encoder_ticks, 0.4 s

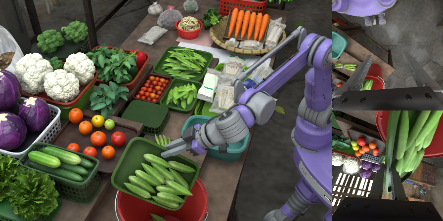R joints -19 15 89 -52 62 64, 612 -127 321, 60 -50 -63, 54 83 -15, 14. L joints -4 -19 39 -1 83 4, 211 162 501, 0 0 -100, 0 100 0, 80. Torso joints 293. Camera 911 583 1179, -29 -68 -67, -91 41 -2
1827,2223,3057,1458,2756,2781,14,1998,1833,2490,2041,2988,2099,80,293

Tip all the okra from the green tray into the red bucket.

1752,2297,3069,1311,2873,2773,9,1999,1833,2490,2042,2988,2097,80,293
